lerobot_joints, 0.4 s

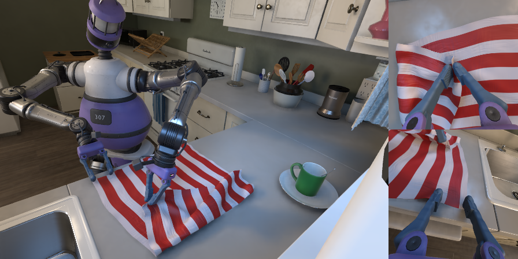R joints 84 -1 -100 83 28 -39 -109, 550 210 934, 60 65 -47, 73 -68 0, 45. L joints -59 136 33 66 140 -50 -34, 648 426 955, 35 -21 -91, -53 -85 0, 2. Torso joints 189. Camera 1100 587 1471, -87 -9 -49, -14 99 7
{"right_j1.pos": 84.5, "right_j2.pos": -0.6, "right_j3.pos": -99.9, "right_j4.pos": 83.4, "right_j5.pos": 27.6, "right_j6.pos": -39.4, "right_j7.pos": -109.0, "right_grip.pos": 45, "left_j1.pos": -58.8, "left_j2.pos": 136.3, "left_j3.pos": 32.8, "left_j4.pos": 65.9, "left_j5.pos": 140.1, "left_j6.pos": -50.2, "left_j7.pos": -34.4, "left_grip.pos": 2, "t1.pos": 188.9}

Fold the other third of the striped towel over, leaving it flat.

{"right_j1.pos": 84.4, "right_j2.pos": -0.7, "right_j3.pos": -100.2, "right_j4.pos": 83.1, "right_j5.pos": 28.1, "right_j6.pos": -39.4, "right_j7.pos": -109.2, "right_grip.pos": 45, "left_j1.pos": -58.3, "left_j2.pos": 138.2, "left_j3.pos": 31.5, "left_j4.pos": 66.9, "left_j5.pos": 139.7, "left_j6.pos": -46.4, "left_j7.pos": -27.4, "left_grip.pos": 0, "t1.pos": 188.6}
